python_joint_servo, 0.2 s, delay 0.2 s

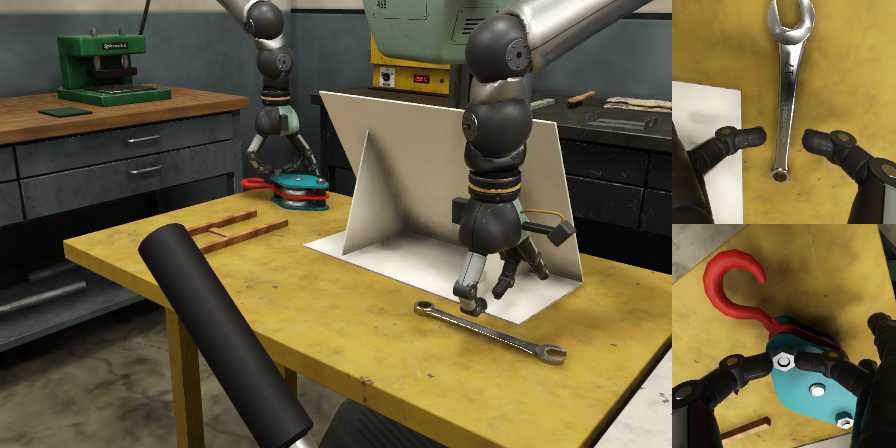R joints 91 29 -115 129 -70 -15 12, 345 -120 920, 0 0 -100, -100 8 0, 16, tips 0 -18 129, 23 78 145, 0 16 131, -23 77 145. L joints 100 89 -123 97 -71 0 -62, 344 565 905, -8 -3 -100, 93 34 -9, 28, tips 0 24 129, 23 -100 131, 0 -22 131, -23 -103 129. Torso joints 825. Base. Camera 864 1139 1263, -44 -84 -32, -89 46 0
right.servo_j([1.588, 0.510, -2.015, 2.251, -1.214, -0.260, 0.204])
right.gripper.move(0.016)
right.move_thumb(0.000, -0.018, 0.129)
right.move_index(0.023, 0.078, 0.145)
right.move_middle(0.000, 0.016, 0.131)
right.move_ring(-0.023, 0.077, 0.145)
left.servo_j([1.747, 1.547, -2.155, 1.694, -1.237, -0.004, -1.079])
left.gripper.move(0.028)
left.move_thumb(0.000, 0.024, 0.129)
left.move_index(0.023, -0.100, 0.131)
left.move_middle(0.000, -0.022, 0.131)
left.move_ring(-0.023, -0.103, 0.129)
torso.move(0.825)
base.move(0.000, 0.000, 0.000)

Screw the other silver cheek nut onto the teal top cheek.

right.servo_j([1.588, 0.510, -2.015, 2.251, -1.214, -0.259, 0.204])
right.gripper.move(0.028)
right.move_thumb(0.000, -0.024, 0.129)
right.move_index(0.023, 0.095, 0.135)
right.move_middle(0.000, 0.023, 0.130)
right.move_ring(-0.023, 0.098, 0.134)
left.move_index(0.023, -0.103, 0.129)
